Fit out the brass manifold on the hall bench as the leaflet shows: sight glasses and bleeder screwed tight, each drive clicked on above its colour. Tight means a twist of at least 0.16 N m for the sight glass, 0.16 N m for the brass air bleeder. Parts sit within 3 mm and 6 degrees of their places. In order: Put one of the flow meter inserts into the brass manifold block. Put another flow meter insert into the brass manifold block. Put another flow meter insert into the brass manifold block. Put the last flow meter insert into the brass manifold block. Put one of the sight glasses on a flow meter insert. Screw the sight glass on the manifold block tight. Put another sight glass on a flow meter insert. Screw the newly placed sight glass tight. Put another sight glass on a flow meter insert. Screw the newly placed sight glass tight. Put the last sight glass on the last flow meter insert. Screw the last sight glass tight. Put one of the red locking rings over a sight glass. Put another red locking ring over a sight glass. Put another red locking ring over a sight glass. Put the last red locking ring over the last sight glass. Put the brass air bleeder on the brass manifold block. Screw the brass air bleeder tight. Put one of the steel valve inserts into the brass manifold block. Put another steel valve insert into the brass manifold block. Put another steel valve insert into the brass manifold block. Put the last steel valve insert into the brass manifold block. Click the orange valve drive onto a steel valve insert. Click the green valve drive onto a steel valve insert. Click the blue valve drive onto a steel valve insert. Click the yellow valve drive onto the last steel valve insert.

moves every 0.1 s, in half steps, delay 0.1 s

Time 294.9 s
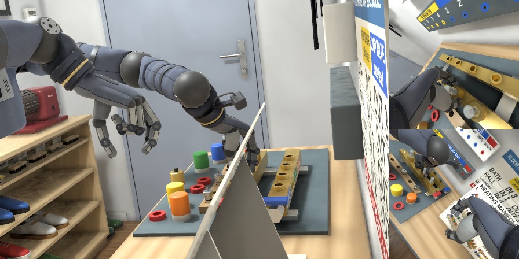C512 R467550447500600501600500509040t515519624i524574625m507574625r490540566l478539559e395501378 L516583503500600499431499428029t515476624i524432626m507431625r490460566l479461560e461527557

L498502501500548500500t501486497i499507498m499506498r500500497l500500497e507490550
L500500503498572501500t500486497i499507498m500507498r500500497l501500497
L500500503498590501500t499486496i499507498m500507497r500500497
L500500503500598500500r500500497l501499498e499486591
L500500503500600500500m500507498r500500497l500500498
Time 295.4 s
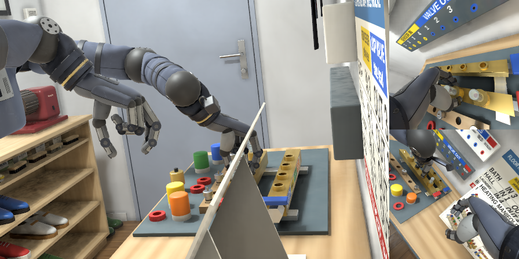C512 R467550447500600501600500509040t515519624i524574625m507574625r490540566l478539559e395500378 L516584503500600500404500473024t516474624i524435625m506434625r490460562l479461556e463525572

L500500503498600501500r500500497l500500498
L500500503498598501500r500499497l500500498e492482562
L500500503499586498500e497472540
L501500504497574500500t498487497r500499498l500499498
L502500503498570501500
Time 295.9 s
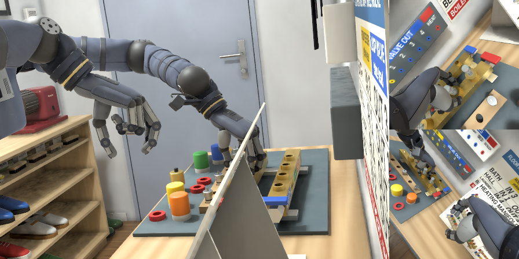C512 R467550447500600501600500509040t515519624i524574625m507574625r490540566l478539559e395501378 L515584503500600501419500559024t517473624i524435625m506433625r490459558l479460553e461520589

L502500503500566500500
L502500503500564500500r499499499l500499499
L502500503498566501500
L504500502498572501500
L504500502500578500500
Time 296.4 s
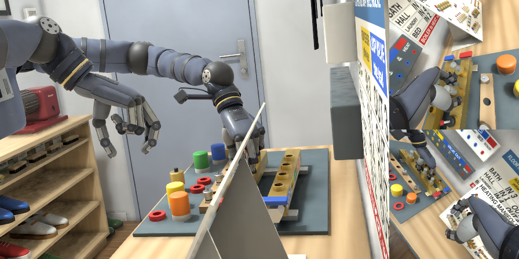C512 R467550447500600501600500509040t515519624i524574625m507574625r490540566l478539559e395501378 L515584503500600501477499597024t517473624i524435625m506433625r490458556l478458551e461524585

L504500502500572500500t497487496r500499499
L504500502498560501500
L504500502498540501500
hold
hold
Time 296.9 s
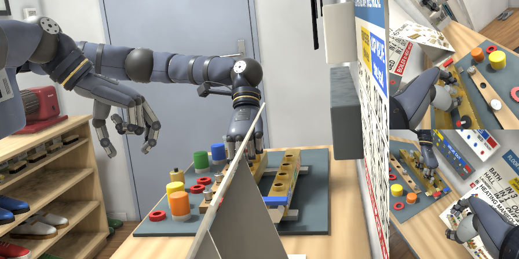C512 R467550447500600501600500509040t515519624i524574625m507574625r490540566l478539559e395501378 L515584503500600500528500596024t517473624i524435625m506433625r490457556l478458551e463526571

hold
Lt496487496
hold
hold
L504500499500490500500t497491498i499505499m500505498
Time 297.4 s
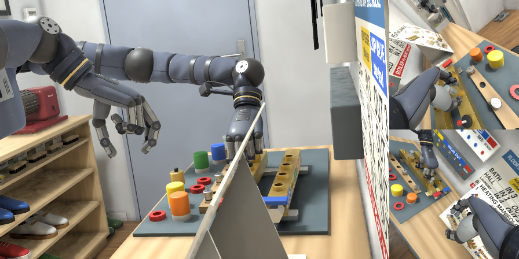C512 R466550447500600501600500509040t515519624i524574625m507574625r490540566l478539559e395501378 L515584504500600500530500595024t516473624i524435625m506433625r490457556l478458551e463526570

L504500499500474500500t499497500i500501500m500502500
L506500501500448500500t500501500i500499500m500499500
L506500501500424500500t501502500i500497500m500498500e490494580
L504502502499418498500t500503500i500496500m500497500
L503500500499424498500t500504500i499495500m500496500r500500501
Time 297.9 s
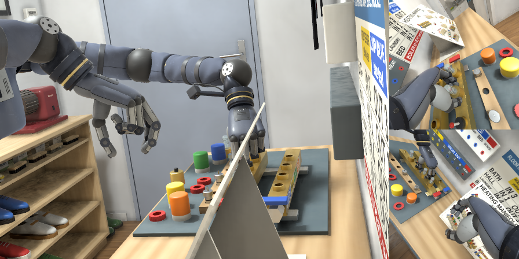C512 R467550447500600501600500509040t515519624i524574625m507574625r490540566l478539559e395501378 L516584503500600501493499600028t516475624i525433625m507431626r490457556l478458551e462526582

L499500498500430500500t499503500i499494500m500496500r500501502l500500503
L498498497498432501500t499502500i499496500r500502506l501502505e496492521
L498498497498430501500r500501504l500501503e494512509
L498500501500428500500r500501506l501502505
L501500502502420499500t500501500r500501505
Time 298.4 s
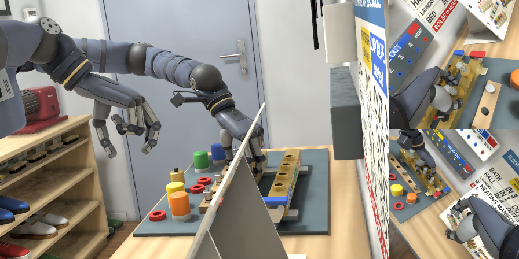C512 R467550447500600501600500509040t515519624i524574625m507574625r490540566l478539559e395501378 L516584503499600500432499573037t515479624i524426626m507427625r490459561l478460555e460523590

L503500500500412500500
L500498497500404500500r500500502l500500501
L500500497502398499500l500500501e509512426
L500500500502396499500
L500500500503396500500
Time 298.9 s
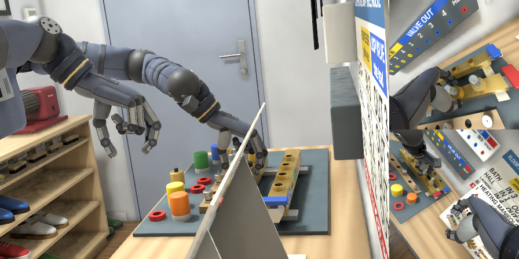C512 R467550447500600501600500509040t515519624i524574625m507574625r490540566l478539559e395501378 L516584503500600499400500496038t515480624i524426626m507427625r490460566l479461559e462527579

L500502500501408502500t500492500i500509500m500509500
L497500500501428502500t500498500i500501500m500501500e495500424
L496500501501456502500t500493499i500503499m500503499r500500499l500500499
Lt501489498i500505499m499505498r500500497l501500497
L500502503501512502500t501488498i499507499m499507498
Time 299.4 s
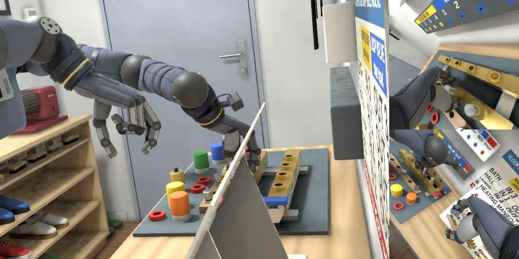C512 R467550447500600501600500509040t515519624i524574625m507574625r490540566l478539559e395501378 L516584503500600499429500430030t515476624i524430625m507430625r490460566l479461559e461529558

L500500503501534502500r500500497l501499497
L500500503500558500500r500500497
L501502502500582500500t498490497r500500497l500500498e504490582
L502502503500594500500i500504499r500500497l500500498
L501502504500598500500l500500498
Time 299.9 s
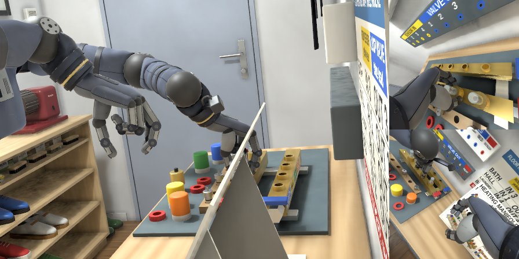C512 R467550447500600501600500509040t515519624i524574625m507574625r490540566l478539559e395501378 L516584503500600500407500464024t517473624i523434625m506433625r490460561l479460555e462528570

L501502504500600500500i500503499r500499497l500499498e495484579
L502502503500600500500
L502500503497594500500e495482549
L502500503497582500500t497490498m501504499r500499499l500499499e499476531
L502502503497574500500
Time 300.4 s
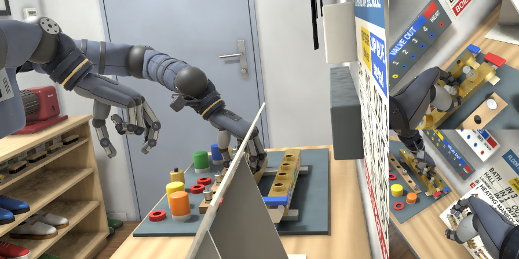C512 R466550447500600501600500509040t515519624i524574625m507574625r490540566l478539559e395501378 L515584503500600501415499553024t517473624i523434625m506433625r490459557l479459552e461524588

L504500502497564500500t494491498r499499499l500499499
L503500500499556498500
L503500500499538498500
Lt491491497r500499499
hold
